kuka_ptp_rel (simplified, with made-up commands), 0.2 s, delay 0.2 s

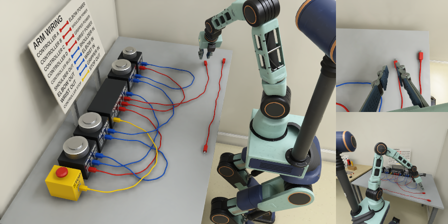R joints 3 15 -45 121 -2 22 25, 357 -396 75, 17 -45 -87, -93 -36 0, 25. Torso joints 205. Base. Camera 188 1059 1055, 17 -71 -68, -97 -24 0

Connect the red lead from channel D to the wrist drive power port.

PTP_REL {A1 -0.05, A2 0.12, A3 -0.13, A4 -0.08, A5 0.00, A6 0.16, A7 0.21}
